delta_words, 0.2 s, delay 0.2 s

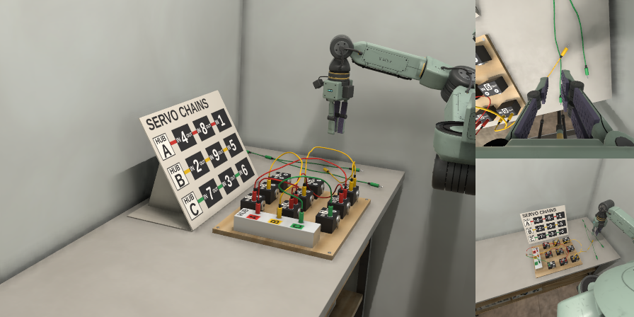R 314 443 1739, 0 100 0, 67 0 74, 22. Base. Camera 604, 1 30 95, 100 -3 0

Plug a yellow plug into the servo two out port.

R left 5 down 21 away 28 cw 13 B500500500
